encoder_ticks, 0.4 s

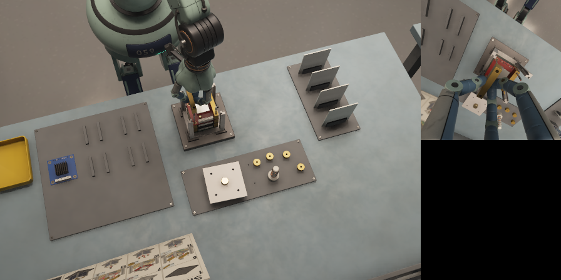R joints -12 9 118 -10 47 -70, 381 59 150, 0 -10 -100, 1 100 -10, 7, tips 0 -17 146, 6 6 145, -6 6 144. Torso joints 280. Base. Camera 934 -64 1136, -39 12 -91, 29 96 0
1908,2152,3395,1937,2581,1248,7,0,-17,146,6,6,145,-6,6,144,280,0,0,2048

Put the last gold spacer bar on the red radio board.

1916,2153,3399,1950,2570,1228,0,0,-7,142,-3,-2,139,1,0,139,280,0,0,2048
